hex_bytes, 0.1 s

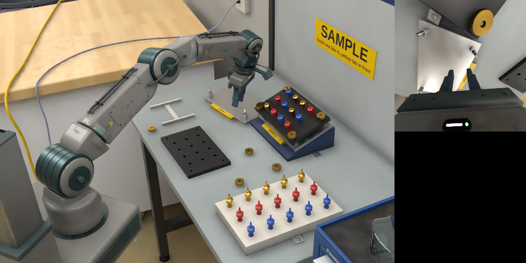R 70 926 1574, -18 98 10, -49 0 -87, 30. Base. Camera 1782, -4 55 83, 100 7 0

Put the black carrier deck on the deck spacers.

800800800800800800B9D6917FF816
